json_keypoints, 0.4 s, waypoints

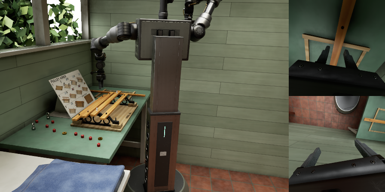R 430 -318 562, 0 0 -100, 0 100 0, 110. L 571 431 56, -1 -1 -100, 93 -37 0, 45. Base. Camera -1601 406 642, 94 -17 -30, -17 -99 3
{"right": {"points": [430.3, -318.1, 682.3, 430.3, -383.0, 562.3, 430.3, -253.0, 562.3]}, "left": {"points": [571.3, 432.4, 175.8, 600.8, 419.5, 55.7, 540.2, 443.3, 55.9]}, "base": [0.0, 0.0, 0.000]}

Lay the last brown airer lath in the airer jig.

{"right": {"points": [429.1, -317.7, 682.8, 429.2, -382.6, 562.7, 429.2, -252.6, 562.8]}, "left": {"points": [577.0, 437.9, 133.7, 607.1, 426.3, 13.7, 546.8, 449.4, 13.7]}, "base": [0.2, 0.0, 0.000]}
